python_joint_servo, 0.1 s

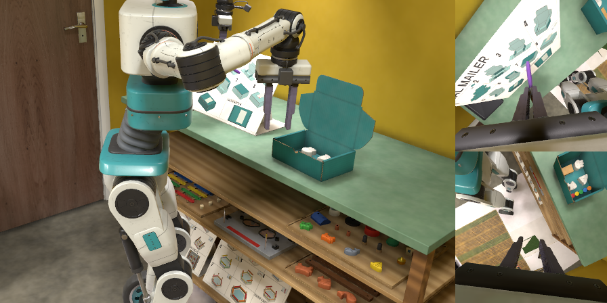R joints 121 75 -104 123 109 -96 -42, 346 -306 260, 0 9 -100, 100 1 0, 43. L joints 54 106 -39 130 107 -98 29, 262 422 255, -3 2 -100, 0 -100 -2, 8. Torso joints 375. Base. Camera 85 -1538 722, 10 91 -40, 99 -9 4
right.servo_j([2.104, 1.317, -1.807, 2.155, 1.895, -1.669, -0.726])
right.gripper.move(0.043)
left.servo_j([0.940, 1.851, -0.677, 2.261, 1.875, -1.718, 0.502])
left.gripper.move(0.008)
torso.move(0.375)
base.move(0.000, 0.000, 0.000)

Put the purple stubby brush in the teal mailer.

right.servo_j([2.103, 1.317, -1.807, 2.152, 1.896, -1.668, -0.728])
left.servo_j([0.886, 1.578, -0.562, 2.323, 1.751, -1.794, 0.832])
left.gripper.move(0.006)
